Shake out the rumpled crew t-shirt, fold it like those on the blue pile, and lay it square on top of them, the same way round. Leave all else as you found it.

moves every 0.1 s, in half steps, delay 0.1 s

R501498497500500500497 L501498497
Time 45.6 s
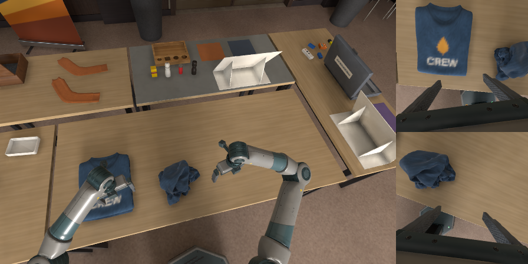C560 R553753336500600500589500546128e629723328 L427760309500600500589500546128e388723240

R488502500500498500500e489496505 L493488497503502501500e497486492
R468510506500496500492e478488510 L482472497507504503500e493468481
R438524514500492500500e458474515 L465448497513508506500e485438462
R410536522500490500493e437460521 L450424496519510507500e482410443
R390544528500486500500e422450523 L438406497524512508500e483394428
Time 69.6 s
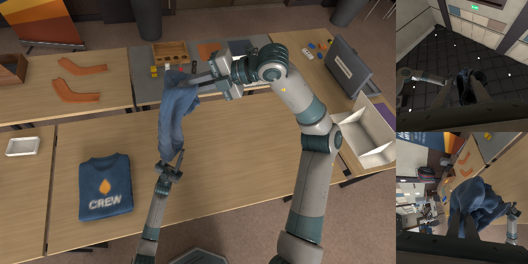C560 R497623360420557518551581470012e610642329 L493709351525415546412500548052e461770236

hold
hold
hold
L500498496500500500483
hold
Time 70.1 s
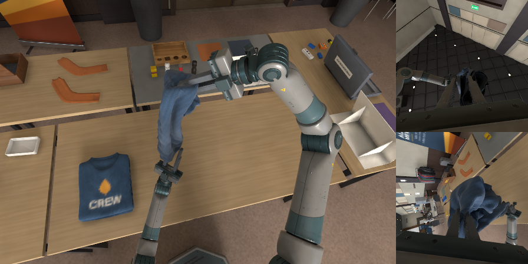C560 R497623360420557518551581471012e610642329 L493709351525415547412500548021e461770236

hold
hold
L498498497500500500491
L498498497500500500491
L498498497500500500495
hold
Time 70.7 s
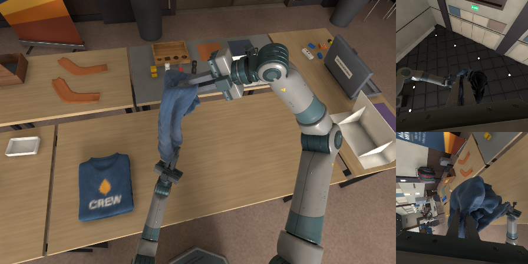C560 R497623360420557518551581470012e610642329 L493709351525415547412500548008e461770236

hold
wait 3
R503502498 L497492495496504505500
R510508501502500499500 L490486492492508510500
R519516504501500497500 L482478487485514517500
R526522507500500496500 L477472482477518524500
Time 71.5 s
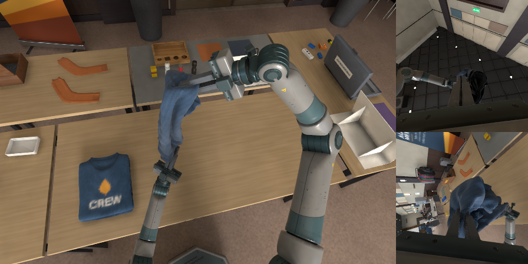C560 R498624360420558518552581471012e611643329 L492708351529417548413499550003e459770235

R528526511498500494500 L474468478475522528500
R529528512497500492500 L472466475472522530500
R530528514497500492500 L472468475472524530500
R532528513500500493500 L474468474472524530500e332410489
R534530512500500493500 L474468474472524530500
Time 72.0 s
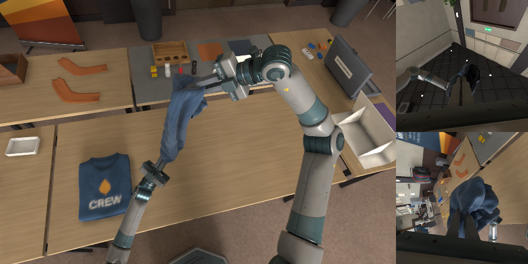C560 R504630363423562517555578470012e614645329 L487702348550434556422494563003e432764230

R535530511500500493500 L474468474472522530500
R534530512498500494500 L473468472473522532500
R533530510498500494500 L472468471473524532500
R531530511498500494500 L469468470470524531500
R531528511498500494500e515508498 L469468470470524531500
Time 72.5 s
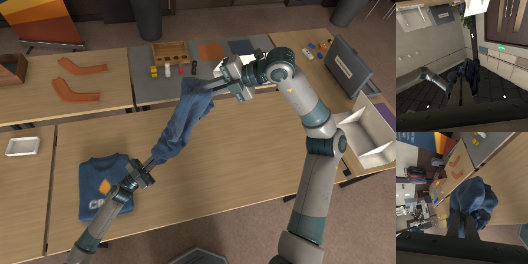C560 R511636366426565517559575469012e618648328 L482696343570457557435493575003e402741228

R532526513497500492500 L470464472470524531500
R532526513499500491500 L472462471470524531500
R533526515500500493500 L476460473470522531500
R535526513500500493500 L479456475471522533500
R537526514499500491500 L482448479472516534500
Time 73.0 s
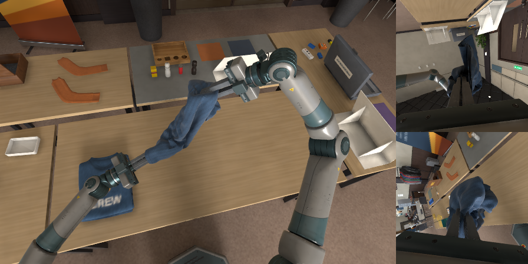C560 R517642370430569516563571468012e622650328 L477689338585484550449498586003e383706228

R539526516497500488500 L484436482475510539500e487300499
R541528516496502486500 L489426486476504541500e502294496
R542526518496502486500 L494418490478502543500
R543526520498500485500 L500412496478500543500
R543526520498500485500 L504406500479500545500
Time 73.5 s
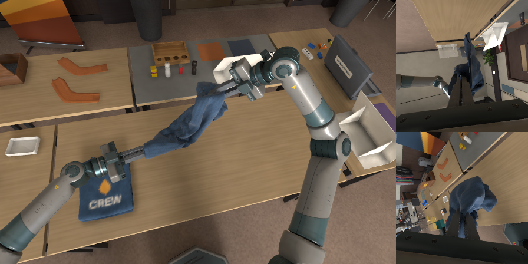C560 R524648374436575515568565466012e624651327 L475677336588515545454500589003e380667227

R542526518498500485500 L506402501479498545500
R542526518498500485500 L507400500479498545500
R541526516498500485500 L505398497479498545500e598334509
R540524517496500483500 L507398496479498545500e607350512
R536526515496500483500 L506402494479500545500e615368517
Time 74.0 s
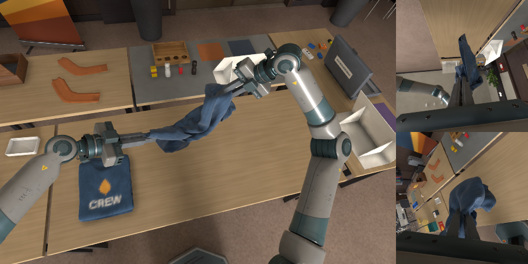C560 R533654378443581513574558466012e624652327 L476658336579546541454500589003e394631227

R529528512496500483500 L506408494479500542500e617388523
R523536509496500483500 L507408496484498539500
R515544505496500483500 L513404501491498534500
R501564497497500481500 L522396512500498531500
R487580487497500481500 L533388522507498526500
